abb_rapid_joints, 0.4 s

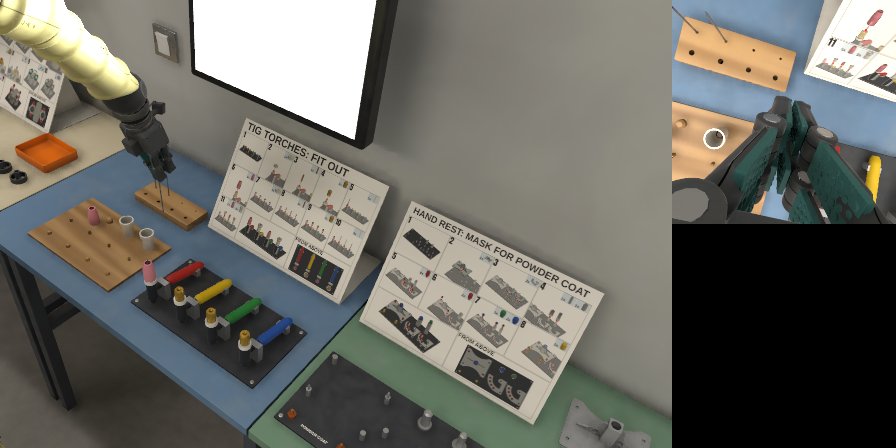R joints 152 5 17 112 -36 -29 41, 739 -111 217, 30 -2 -95, 0 -100 2, 2. Torso joints 622. Base. Camera 21 -1010 1026, 66 39 -64, 57 -81 10
MoveAbsJ [151.9,4.9,17.3,112.0,-36.2,-29.3,41.0], vmax, fine, tool0;
g_MoveTo 1.6;
Set_torso [621.9];
Set_base [0.0,0.0,0.0];

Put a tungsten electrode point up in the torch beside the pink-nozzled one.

MoveAbsJ [157.3,11.1,13.0,118.1,-38.8,-28.7,38.3], vmax, fine, tool0;
g_MoveTo 0.0;
